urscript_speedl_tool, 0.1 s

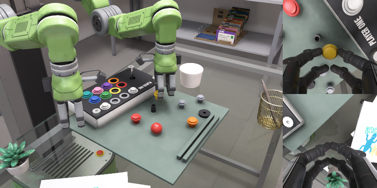R -184 438 541, -3 100 0, 24 1 -97, 0, tips 18 -5 147, 18 6 147, -18 6 146, -18 -5 146. L 64 489 753, 0 100 0, -8 0 100, 27, tips 19 21 146, 18 -22 146, -18 -9 142, -18 9 142. Base. Camera 551, -1 55 84, 100 2 0

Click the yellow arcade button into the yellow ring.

speedl(in_tool([0.000, 0.000, 0.000, 0.00, 0.00, 0.00]), a=5) # right
rq_move(255) # right
set_thumb([0.000, 0.000, 0.000]) # right
set_index([0.000, 0.000, 0.000]) # right
set_middle([0.000, 0.000, 0.000]) # right
set_ring([0.000, 0.000, 0.000]) # right
speedl(in_tool([0.139, 0.041, -0.115, 0.01, 0.00, -0.05]), a=5) # left
rq_move(230) # left
set_thumb([0.000, 0.000, 0.000]) # left
set_index([0.000, 0.000, 0.000]) # left
set_middle([0.000, 0.000, 0.000]) # left
set_ring([0.000, 0.000, 0.000]) # left
set_base([0.000, 0.000, 0.00])
